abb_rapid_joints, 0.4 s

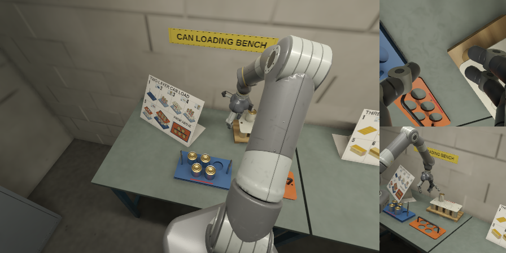R joints 41 41 16 94 -28 55 24, 575 -283 200, 0 1 -100, 54 -84 0, 63, tips 0 -44 175, 30 42 178, 0 42 178, -30 125 157. Torso joints 912. Base. Camera 15 135 927, 62 -18 -76, -28 -96 0
MoveAbsJ [40.5,40.5,15.6,94.4,-27.9,54.8,23.7], vmax, fine, tool0;
g_MoveTo 63.3;
Set_thumb [0.0,-44.3,175.5];
Set_index [30.3,42.2,178.2];
Set_middle [0.0,42.4,177.8];
Set_ring [-30.3,124.7,157.0];
Set_torso [911.8];
Set_base [0.0,0.0,0.0];

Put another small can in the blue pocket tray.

MoveAbsJ [43.9,48.5,15.0,76.2,-31.3,66.5,12.8], vmax, fine, tool0;
g_MoveTo 64.2;
Set_thumb [0.0,-44.6,175.5];
Set_index [30.3,43.1,178.2];
Set_middle [0.0,42.7,177.8];
Set_ring [-30.3,124.2,157.3];
